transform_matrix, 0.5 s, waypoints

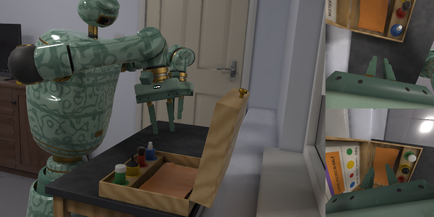R 570 -356 193, 22 -1 -98, -91 -36 -20, 32. L 505 -51 158, 6 -18 -98, -100 0 -6, 18. Base. Camera 822 -1076 394, -33 92 -19, 94 35 5
right matrix: 0.345 -0.912 0.221 0.570 -0.935 -0.356 -0.007 -0.356 0.085 -0.204 -0.975 0.193; gripper: 0.032
left matrix: -0.008 -0.998 0.064 0.505 -0.983 -0.004 -0.182 -0.051 0.182 -0.065 -0.981 0.158; gripper: 0.018
base: 0.000 0.000 0.000

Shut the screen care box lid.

right matrix: 0.595 -0.691 0.411 0.598 -0.728 -0.680 -0.090 -0.333 0.342 -0.246 -0.907 0.239; gripper: 0.042
left matrix: -0.002 -1.000 0.021 0.464 -0.998 0.001 -0.070 0.068 0.070 -0.021 -0.997 0.174
